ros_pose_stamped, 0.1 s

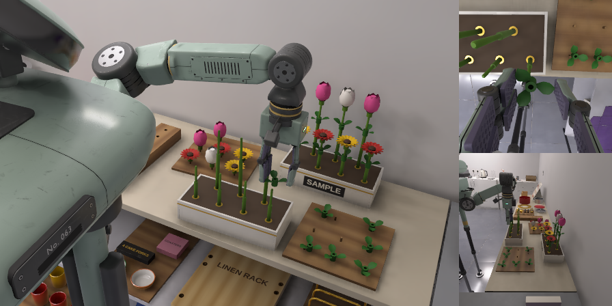R 564 -269 189, 0 -1 -100, -6 -100 1, 44. Base. Camera -278 -447 799, 79 27 -55, 35 -94 4
pose: {position: {x: 0.5637, y: -0.2689, z: 0.1892}, orientation: {x: 0.999, y: -0.032, z: 0.000, w: 0.003}}
gripper: {position: 0.0437}
base: {forward: 0.0000, left: 0.0000, turn_left: 0.000}

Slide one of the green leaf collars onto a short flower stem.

pose: {position: {x: 0.5653, y: -0.2648, z: 0.1822}, orientation: {x: 0.999, y: -0.033, z: -0.001, w: 0.000}}
gripper: {position: 0.0390}
